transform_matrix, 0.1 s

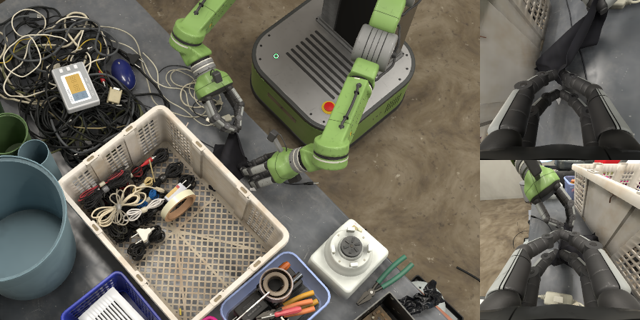R 579 159 80, 18 91 -38, 98 -18 4, 0, tips 18 -5 147, 18 5 148, -18 4 148, -18 -8 150. L 618 269 35, 48 -53 -71, -87 -19 -45, 0, tips 19 5 148, 18 -9 148, -18 -5 148, -18 5 148. Camera 1145 805 1795, -28 -30 -91, -75 66 1
right matrix: 0.029 0.983 0.179 0.579 0.379 -0.176 0.909 0.159 0.925 0.042 -0.377 0.080; gripper: 0.000; thumb: 0.018 -0.005 0.147; index: 0.018 0.005 0.148; middle: -0.018 0.004 0.148; ring: -0.018 -0.008 0.150
left matrix: -0.104 -0.873 0.476 0.618 -0.830 -0.187 -0.525 0.269 0.548 -0.450 -0.705 0.035; gripper: 0.000; thumb: 0.019 0.005 0.148; index: 0.018 -0.009 0.148; middle: -0.018 -0.005 0.148; ring: -0.018 0.005 0.148

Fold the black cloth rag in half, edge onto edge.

right matrix: -0.039 0.975 0.216 0.584 0.414 -0.181 0.892 0.160 0.909 0.125 -0.397 0.087; thumb: 0.018 0.011 0.139; index: 0.018 -0.021 0.134; middle: -0.018 -0.020 0.135; ring: -0.018 0.021 0.134
left matrix: -0.118 -0.862 0.494 0.619 -0.832 -0.185 -0.522 0.268 0.541 -0.472 -0.695 0.042; thumb: 0.018 -0.014 0.139; index: 0.018 0.017 0.135; middle: -0.018 0.018 0.135; ring: -0.018 -0.018 0.135
